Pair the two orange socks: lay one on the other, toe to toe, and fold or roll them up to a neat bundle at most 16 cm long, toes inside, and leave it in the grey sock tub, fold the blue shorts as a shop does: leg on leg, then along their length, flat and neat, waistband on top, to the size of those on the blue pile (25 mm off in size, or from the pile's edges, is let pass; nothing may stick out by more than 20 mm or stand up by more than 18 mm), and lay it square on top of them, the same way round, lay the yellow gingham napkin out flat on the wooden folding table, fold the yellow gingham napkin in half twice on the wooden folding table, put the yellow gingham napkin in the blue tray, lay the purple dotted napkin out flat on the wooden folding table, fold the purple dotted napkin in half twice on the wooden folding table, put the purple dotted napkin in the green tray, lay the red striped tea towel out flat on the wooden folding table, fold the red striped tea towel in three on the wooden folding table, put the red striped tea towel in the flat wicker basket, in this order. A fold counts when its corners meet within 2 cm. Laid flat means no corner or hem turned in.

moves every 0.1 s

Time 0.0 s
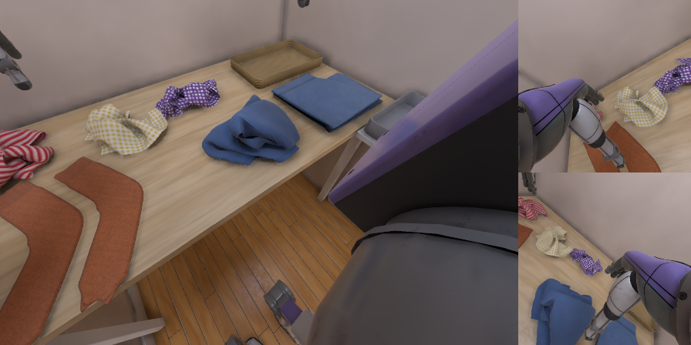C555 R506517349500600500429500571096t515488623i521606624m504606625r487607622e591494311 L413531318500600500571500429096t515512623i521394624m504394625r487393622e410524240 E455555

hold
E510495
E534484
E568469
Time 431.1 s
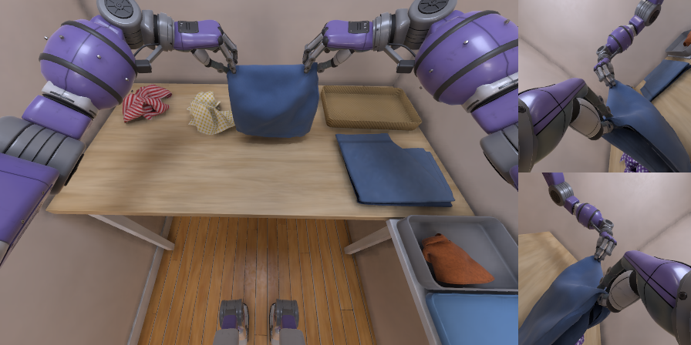C557 R534562371453582532413450499001t515538623i523555625m506555625r490543556e594545289 L482562371547582533414550499000t517462623i524448625m505449625r490457555e418553291 E500557

R501497508502501500500 L500498506502498500500
L500499502
hold
hold
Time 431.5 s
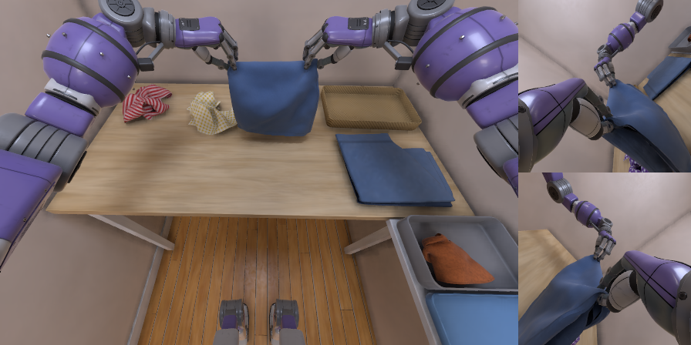C557 R534561373453582534413450499001t515538623i523555625m506555625r490543556e592545290 L482562373547581535414550499000t517462623i524448625m505449625r490457555e419553292 E500557

hold
hold
hold
hold
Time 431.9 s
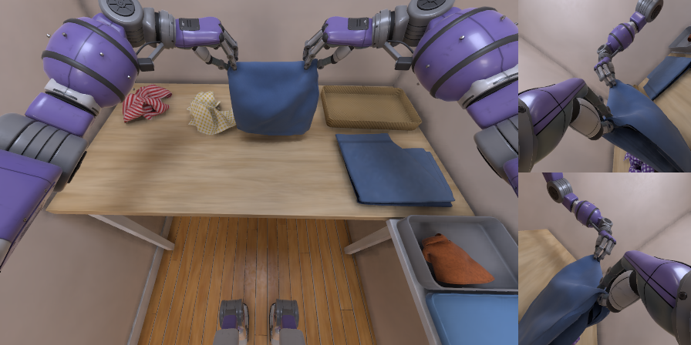C557 R534561373453582534413450499001t515538623i523555625m506555625r490543556e592545290 L482562373547581535414550499000t517462623i524448625m505449625r490457555e418553291 E500557

hold
hold
hold
hold
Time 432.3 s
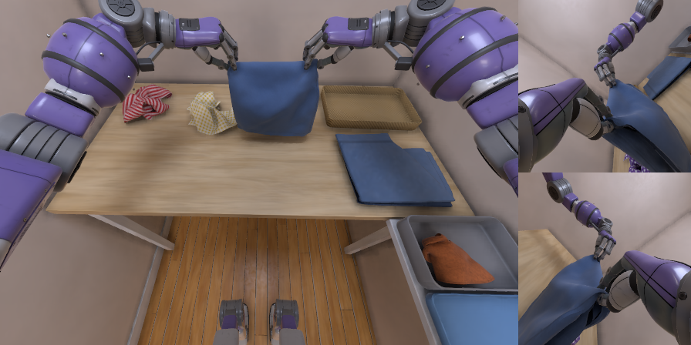C557 R534561373453582534413450499001t515538623i523555625m506555625r490543556e592545290 L482562373547581535414550499000t517462623i524448625m505449625r490457555e418553291 E500557

hold
hold
hold
hold
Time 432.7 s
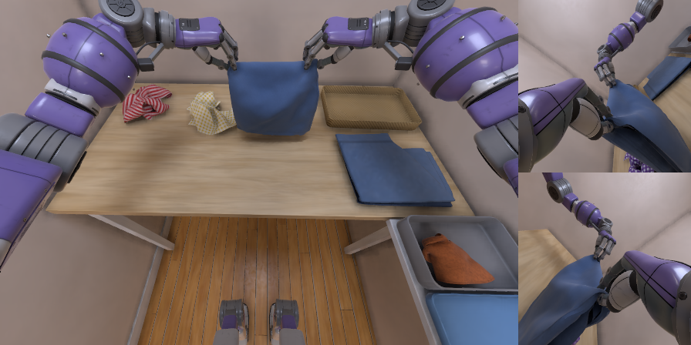C557 R534561373453582534413450499001t515538623i523555625m506555625r490543556e592545290 L482562373547581535414550499000t517462623i524448625m505449625r490457555e418553291 E500557

hold
hold
hold
hold
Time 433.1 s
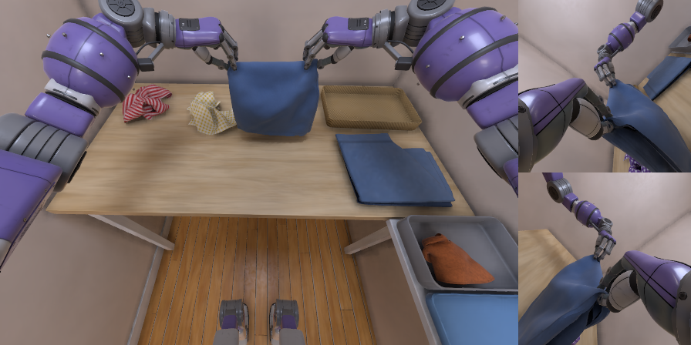C557 R534561373453582534413450499001t515538623i523555625m506555625r490543556e592545290 L482562373547581535414550499000t517462623i524448625m505449625r490457555e418553291 E500557

hold
hold
hold
hold
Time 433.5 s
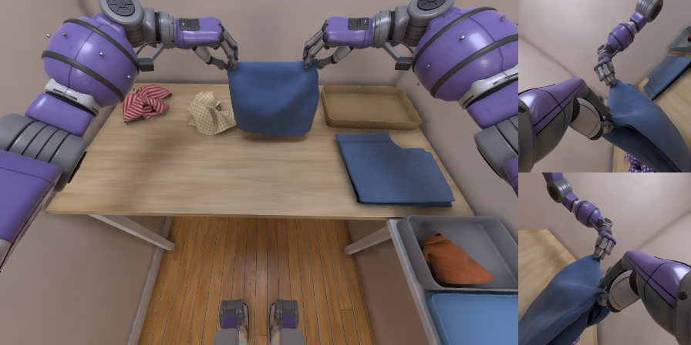C557 R534561373453582534413450499001t515538623i523555625m506555625r490543556e592545290 L482562373547581535414550499000t517462623i524448625m505449625r490457555e418553291 E500557

hold
hold
hold
hold
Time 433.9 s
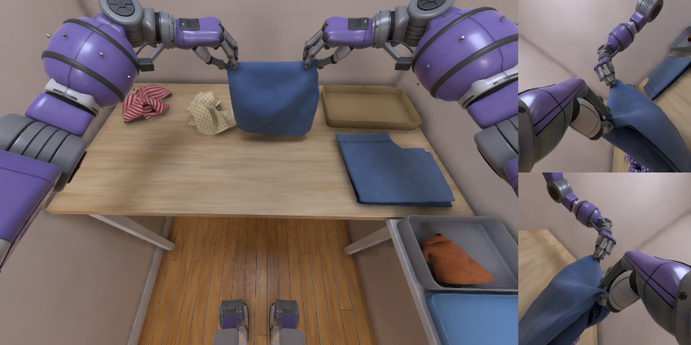C557 R534561373453582534413450499001t515538623i523555625m506555625r490543556e592545290 L482562373547581535414550499000t517462623i524448625m505449625r490457555e418553291 E500557

hold
hold
hold
hold
